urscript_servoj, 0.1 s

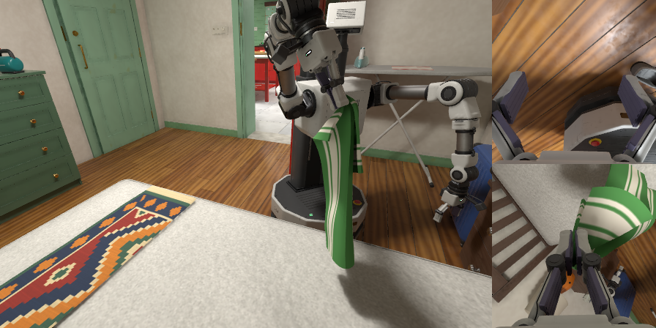R joints 149 26 46 -2 -73 60, 672 -480 1001, 51 19 -84, -84 -12 -53, 3. L joints 107 0 89 0 -17 0, 563 248 407, 0 0 -100, 0 -100 0, 96. Torso joints 326. Camera 1101 -828 1122, -85 29 -45, 33 94 -3
servoj([2.5928, 0.4566, 0.7965, -0.0323, -1.2793, 1.0524]) # right
rq_move(248) # right
servoj([1.8620, -0.0012, 1.5618, -0.0044, -0.2960, 0.0055]) # left
rq_move(0) # left
set_torso([0.326])

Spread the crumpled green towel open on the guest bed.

servoj([2.5937, 0.4573, 0.7976, -0.0314, -1.2780, 1.0540]) # right
rq_move(255) # right
